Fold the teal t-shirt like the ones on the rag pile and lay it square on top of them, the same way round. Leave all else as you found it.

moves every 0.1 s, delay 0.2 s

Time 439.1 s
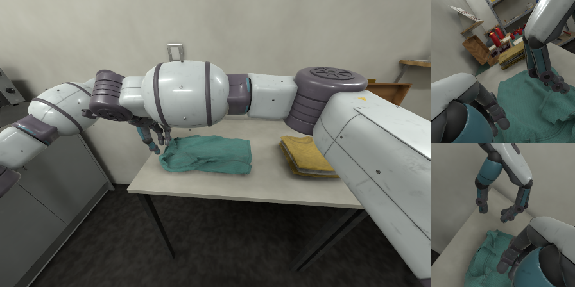C535 R447576366508600502516497599032t521532653i530584655m506585654e557521328 L436577404525597498403525493033t521468653i530416654m506416654e368556303 E503535

R535498497501498502500e540497494 L503499490500503504500
R537499497501498502500 L503499490501503505500
R538500497500498502500 L503499489501503505500
R538501496500499502500 L504500488501502505500e494494496
R538500497500499502500 L503500488500502504500
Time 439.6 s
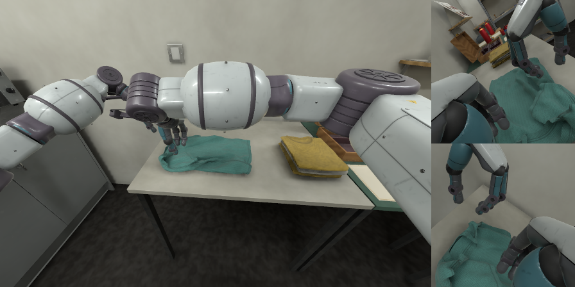C535 R466575364503600504513495599032t521532653i530584655m506585654e578521325 L438577399517599499401517498033t521468653i530416654m506416654e367555301 E503535

R538500497500499502500e541500486 L503499487500503504500
R539501497499498501500 L503500486500503503500
R538503497 L504500485500503502500
R538505497 L503501485500502502500
R537507498499499500500e536503482 L503502485500502502500
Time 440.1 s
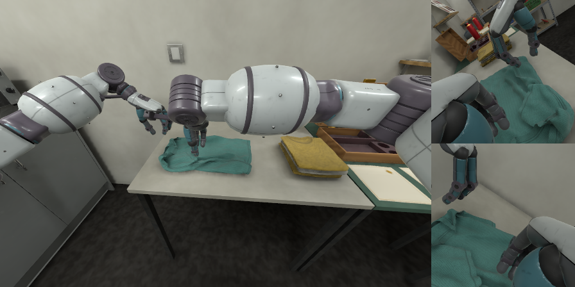C535 R486575363500600505511495599032t521532653i530584655m506585654e599523319 L439576392509600500400509503033t521468653i530416654m506416654e364553299 E503535

R537508498498498500500 L503503485500503502500
R537509497 L503503484499503502500
R536510497498499500500 L503502484499503502500
R534511498e532505479 L503502484500502502500
R533510499499499500500 L503503484500502502500
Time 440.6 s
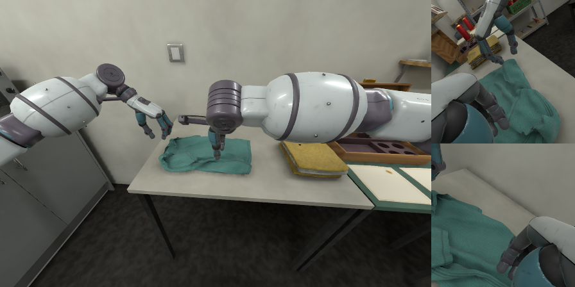C535 R503578362499600503508497600032t521532653i530584655m506585654e618527309 L440577385506600500400506507033t521468653i530416654m506416654e361553296 E503535

R532511498499498499500 L502503484500502501500
R530511498 L503503485499502501500e494497494
R528512498499499500500 L503503486499502501500
R526511498 L503503486500502502500
R525510498499499500500e520505481 L502503486500502501500
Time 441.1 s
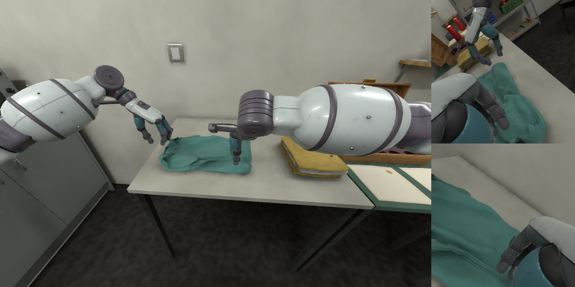C535 R522584360500600501506499600032t521532653i530584655m506585654e632530298 L442579376503600500401502511033t521468653i530416654m506416654e357553292 E503535

R521508499499499500500e516502484 L502503488500502501500
R513505499e511501489 L501502493
R505502500 L500501498
hold
hold
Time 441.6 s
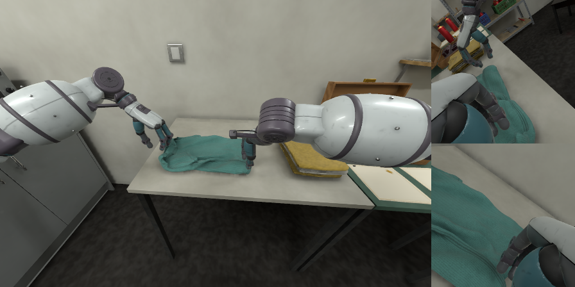C535 R532588359500600500505500600032t521532653i530584655m506585654e641532290 L443580370500600500401500514033t521468653i530416654m506416654e355553290 E503535

L500500500
R499501500 L501502500t500504500i500496500m500496500
R498502501 L503505500500499500500t500508500i500492500m500492500
R497504502 L504509500500498500500i500493500
R496505502 L505512501500498500500
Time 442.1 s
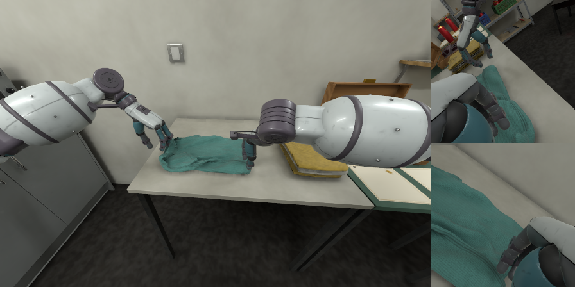C535 R533589360500600500505500600032t521532653i530584655m506585654e641533290 L443580370500600500401500514034t521469653i530415655m506415654e355553290 E503535

R496507502 L505513501500498500500
R496507501 L505513500500498500500
R497507501 L504513500500498500500
R498507501 L502514500500498500500
R499507501 L501514501500498500500
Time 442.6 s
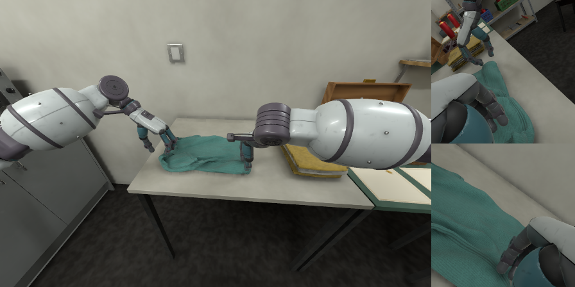C535 R531592360500600500505500600032t521532653i530584655m506585654e639534291 L445586370500600500401500511048t521476653i530408655m506408654e355555289 E503535

R499508501 L501513501
R500508500 L501512500
R500508500 L500512500
R500507500 L499511500
R500507500e498500501 L500510500
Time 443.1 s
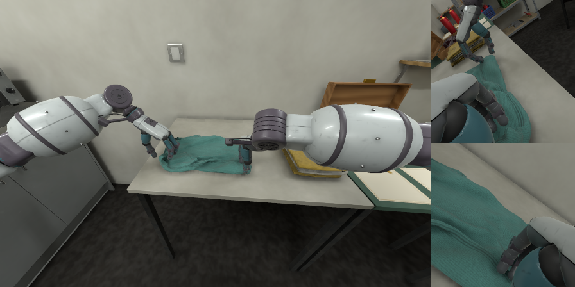C535 R530596361500600500505500600032t521532653i530584655m506585654e639536292 L446593370500600500400500508048t521476653i530408655m506408654e355558289 E503535

R500506500 L500509500
R500505501 L500508500
R500504500 L500506500
hold
R500501500
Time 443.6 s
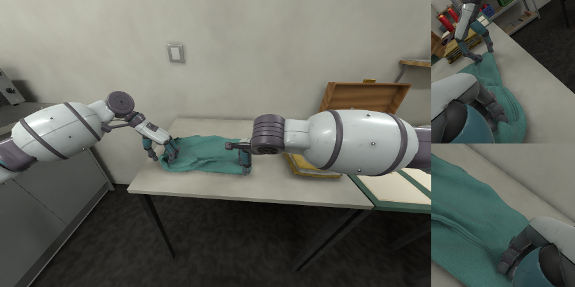C535 R531599361500600500505500600032t521532653i530584655m506584654e639537292 L446598370500600500400500508048t521476653i530408655m506408654e355560288 E503535

hold
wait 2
L499500500t500497500i500502500m500501500
L498500500t500494500i500505500m500505500
L498500500
Ri500500499 L498500500t500496500i500505500m500505500
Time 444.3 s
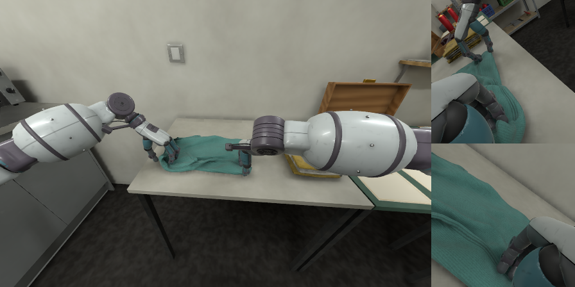C535 R531600361500600500505500600032t521532653i530584655m506584654e639538292 L446599370500600500400500508046t521475653i530409655m506408654e355560288 E503535

L498500500t500497500i500505500m500505500
L497499501t500497500i500505500m500505500
Lt500497500i500505500m500505500e498496499
L498500500t500497500i500505500m500505500
L498500500t500496500i500505500m500505500
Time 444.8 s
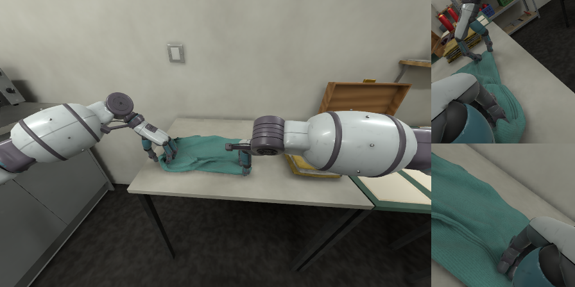C535 R531600361500600500505500600032t521532653i530584654m506584654e639538292 L444599371500600500400500508032t521469653i530417655m506416654e355560287 E503535

L497500500t500496500i500505500m500505500
Lt500496500i500505500m500505500
L498500500t500496500i500505500m500505500
L498500500t500496500i500505500m500505500
Ri500500501 L497500500t500496500i500505500m500505500
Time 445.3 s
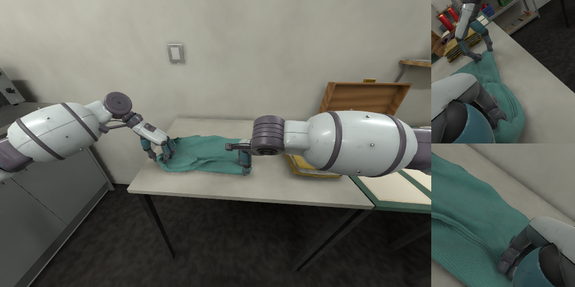C535 R531600361500600500505500600032t521532653i530584654m506584654e639538292 L443598371500600500400500508019t522464653i530424655m506424654e354559287 E503535

Lt500496500i500505500m500505500
L499500500t500496500i500506500m500505500
L499500500t499496500i500506500m500505500
Rm501500501 Lt499495500i500506500m500505500
Lt500495500i500506499m500505500
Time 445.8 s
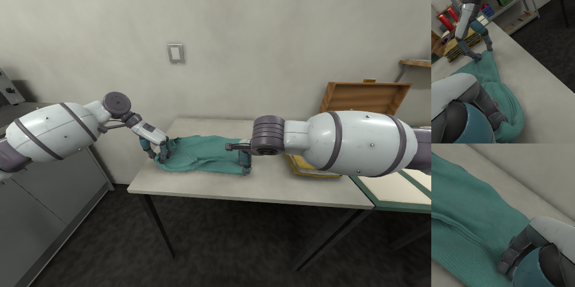C535 R531600361500600500505500600032t521532653i530584655m506584654e639538292 L442598371500600500400500508006t522458653i530432655m506431655e354559286 E503535

Lt500494500i500506499m500506500
Lt500493500
Rm499500500 Lt501491498i499507498m500503499
Lt502478492i499516494m501507496
Lt504466486i498524490m501512494
